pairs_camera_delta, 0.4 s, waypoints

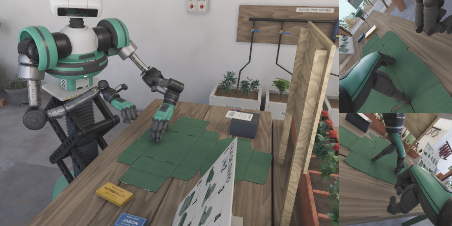R -164 49 1334, 29 94 15, 71 -10 -70, 5, tips 16 17 107, 19 31 83, 6 44 74, -10 41 66, -21 39 59. L -42 90 1297, 0 92 39, 51 -33 79, 96, tips 15 12 123, 21 -106 124, 5 -105 125, -13 -107 122, -28 -104 102. Base. Camera 1406, 0 -91 -41

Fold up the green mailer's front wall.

R: position x=+0 y=+0 z=+0 rotation rx=+0.1 ry=+0.0 rz=+0.0 grip=+3 thumb thumb_x=+0 thumb_y=+0 thumb_z=+0 index index_x=+1 index_y=+6 index_z=+14 middle middle_x=+0 middle_y=+0 middle_z=+0 ring ring_x=+0 ring_y=+0 ring_z=+0 little little_x=+1 little_y=+0 little_z=+0 | L: position x=+0 y=+0 z=+0 grip=-1 thumb thumb_x=+0 thumb_y=+0 thumb_z=+0 middle middle_x=-1 middle_y=-2 middle_z=+0 | base forward=+0 left=+0 turn_left=+0.0
